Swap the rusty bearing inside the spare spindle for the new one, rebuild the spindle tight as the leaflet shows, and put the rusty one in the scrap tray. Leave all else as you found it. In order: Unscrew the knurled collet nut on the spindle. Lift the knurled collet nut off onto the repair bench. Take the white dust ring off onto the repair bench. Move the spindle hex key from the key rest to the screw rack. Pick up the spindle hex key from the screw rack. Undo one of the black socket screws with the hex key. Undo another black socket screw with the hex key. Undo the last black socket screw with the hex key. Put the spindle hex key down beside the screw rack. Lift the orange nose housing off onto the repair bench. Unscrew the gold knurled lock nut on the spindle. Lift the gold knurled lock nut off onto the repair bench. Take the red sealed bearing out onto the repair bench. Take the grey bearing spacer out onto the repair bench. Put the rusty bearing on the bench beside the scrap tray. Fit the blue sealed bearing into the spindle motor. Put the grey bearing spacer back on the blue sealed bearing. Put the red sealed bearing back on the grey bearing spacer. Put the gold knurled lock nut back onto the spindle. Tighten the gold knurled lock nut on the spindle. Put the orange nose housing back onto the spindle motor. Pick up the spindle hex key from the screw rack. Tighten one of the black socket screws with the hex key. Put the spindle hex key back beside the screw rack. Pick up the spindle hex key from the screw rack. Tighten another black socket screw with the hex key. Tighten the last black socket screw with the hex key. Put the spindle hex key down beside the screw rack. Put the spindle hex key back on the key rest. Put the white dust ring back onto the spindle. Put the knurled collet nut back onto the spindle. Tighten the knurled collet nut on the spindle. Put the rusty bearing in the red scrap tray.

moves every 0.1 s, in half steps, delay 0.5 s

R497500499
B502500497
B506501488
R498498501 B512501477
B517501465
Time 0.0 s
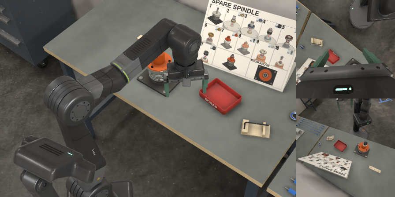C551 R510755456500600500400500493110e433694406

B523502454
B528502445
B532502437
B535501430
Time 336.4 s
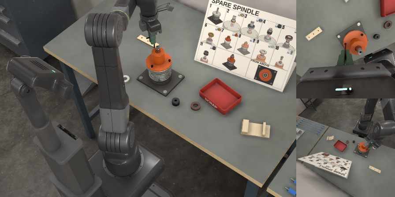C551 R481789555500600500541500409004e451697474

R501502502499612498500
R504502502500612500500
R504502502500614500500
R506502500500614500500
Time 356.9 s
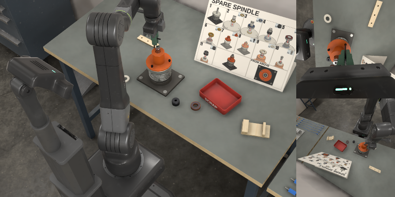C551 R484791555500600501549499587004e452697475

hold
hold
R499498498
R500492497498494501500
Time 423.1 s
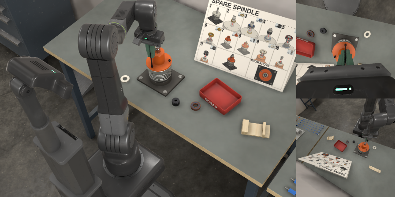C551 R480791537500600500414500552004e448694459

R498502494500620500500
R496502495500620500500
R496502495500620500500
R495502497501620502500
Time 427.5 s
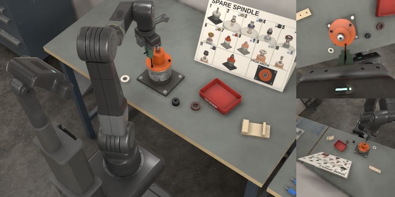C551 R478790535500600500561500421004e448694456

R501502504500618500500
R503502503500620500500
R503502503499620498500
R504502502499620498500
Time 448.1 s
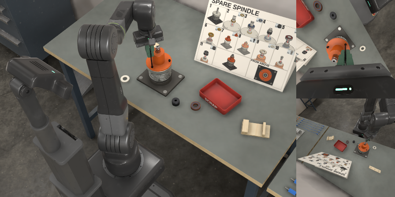C551 R479791537500600500402500481004e448694459

R503512495500614500500
R500512494500614500500
R500512494500614500500
R500512494500606500500
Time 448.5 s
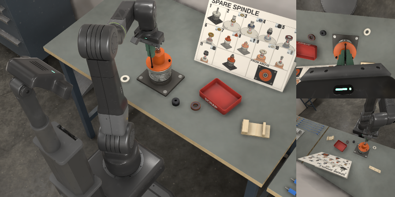C551 R480791537500600500420500560004e448694459

R499512496500566500500
R500512497500524500500
hold
R500512500498502501500
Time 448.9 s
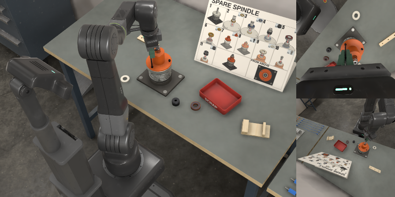C551 R480791536500600500491500600004e448694458

hold
R500510500
R499502498
R499494498500498500500
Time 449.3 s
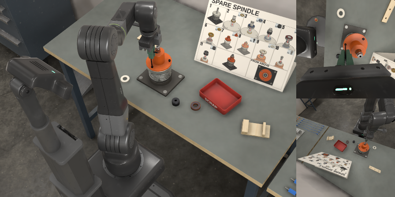C551 R480791535500600501539499592004e448694457

R500492500500488500500
R500494500500474500500
R501498502500442500500
R500500503500410500500
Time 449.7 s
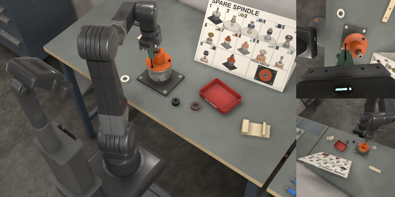C551 R480791535500600500540500592004e448694458

R500500503500396500500
R500500503500394500500
R500498503500392500500
R497498503500392500500
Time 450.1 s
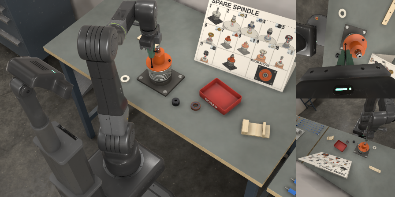C551 R480790535500600500531500595004e448694457

R496500501500392500500
R496500501500394500500
R497500500500394500500
R497500500500392500500
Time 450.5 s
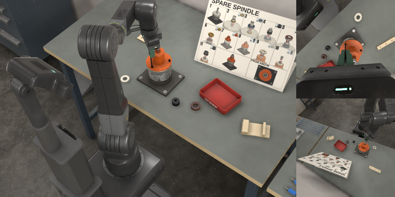C551 R480790536500600500461500592004e448694458

R496500498500392500500
R496500498500392500500
R496498498500392500500
R497498497500400500500
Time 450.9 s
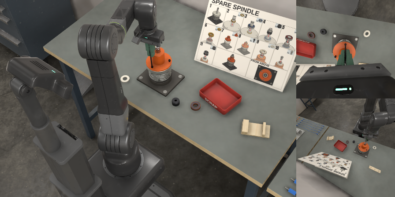C551 R479790537500600500407500536004e448694458

R497500497500438500500
R499500498500478500500
hold
hold
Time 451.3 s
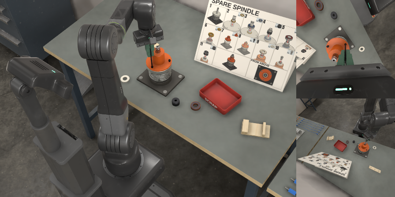C551 R479790537500600500409500458004e448694458

R500502497503500500500
hold
R500504497500506500500
R502504499500514500500
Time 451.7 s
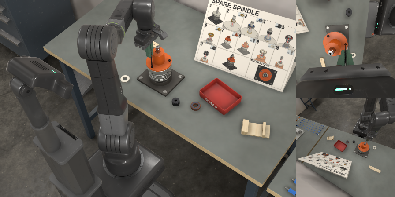C551 R478790537500600499439500421004e448694458

R503504500500538500500
R503500500500562500500
R503500500500574500500
R503502500500574500500
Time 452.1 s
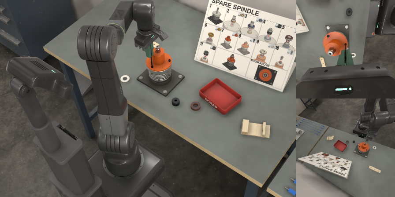C551 R478790537500600501439501421004e448694457

R504502499500574500500
R504502499500576500500
R504502499499576498500
R504502499499572498500
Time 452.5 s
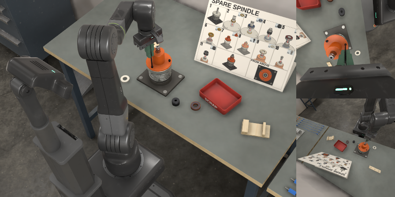C551 R478791537500600500416500446004e448694458

R503504497500558500500
R503506497500540500500
R502508499500520500500
hold
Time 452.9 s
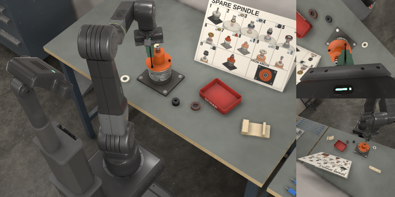C551 R479791537500600501400500499004e448694458

hold
R503508497500530500500
R503508497500562500500
R503508495500572500500
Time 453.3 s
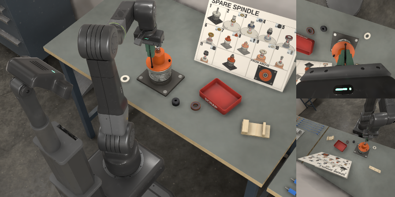C551 R479791537500600500407500536004e448694459

R502508496500568500500
R502508496497544500500
R502508499497516500500
hold
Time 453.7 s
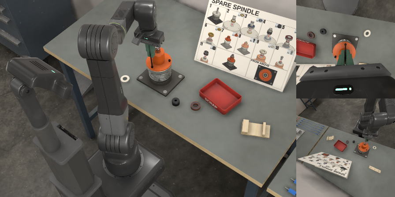C551 R480791537500600501414500551004e448694459

hold
R500506497500530500500
R502506496500560500500
R500506494500572500500
